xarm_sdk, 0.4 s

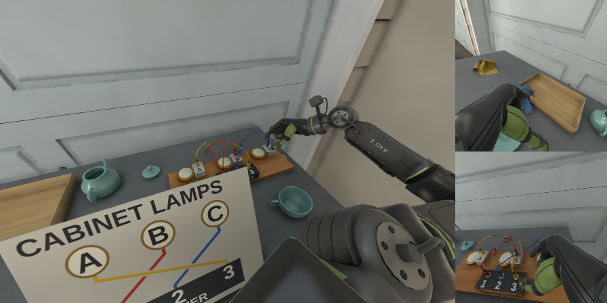R 344 -479 174, 32 62 -72, 88 -47 -1, 29, tips 15 17 125, 15 77 126, 6 44 75, -10 40 66, -21 39 60. L 478 398 226, 43 -55 -72, -77 -63 1, 64, tips 15 7 124, 15 -100 125, 6 -43 74, -10 -40 66, -21 -39 59. Base. Head -40 40. Camera 84 -55 522, 59 -49 -64, -64 -77 0
right.set_servo_cartesian([344.4, -479.1, 173.9, -179.2, -43.9, 61.5])
right.set_gripper_position(254)
right.move_thumb(15.1, 16.7, 124.7)
right.move_index(15.1, 77.2, 125.5)
right.move_middle(6.4, 43.8, 74.6)
right.move_ring(-10.0, 40.0, 65.9)
right.move_little(-21.4, 39.1, 59.8)
left.set_servo_cartesian([477.5, 398.3, 225.7, 178.9, -44.1, -50.0])
left.set_gripper_position(569)
left.move_thumb(15.2, 7.4, 124.5)
left.move_index(14.8, -100.3, 125.4)
left.move_middle(6.5, -43.4, 74.3)
left.move_ring(-9.7, -39.9, 65.9)
left.move_little(-20.9, -39.1, 59.1)
base.move(0.0, 0.0, 0.0)
head.move(-40.0, 40.1)

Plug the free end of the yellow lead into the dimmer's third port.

right.set_servo_cartesian([300.5, -509.0, 234.1, -179.2, -44.0, 61.7])
right.set_gripper_position(568)
right.move_thumb(15.2, -7.5, 124.7)
right.move_index(15.1, 100.0, 125.5)
right.move_middle(6.4, 43.7, 74.6)
right.move_ring(-10.0, 40.0, 65.4)
right.move_little(-21.1, 39.1, 59.8)
left.set_servo_cartesian([477.2, 398.1, 225.7, 178.8, -44.2, -50.0])
left.set_gripper_position(566)
left.move_thumb(14.4, 7.6, 124.5)
left.move_index(14.8, -101.3, 125.4)
left.move_middle(6.4, -43.3, 74.3)
left.move_ring(-9.8, -39.9, 65.9)
left.move_little(-20.7, -39.0, 59.1)
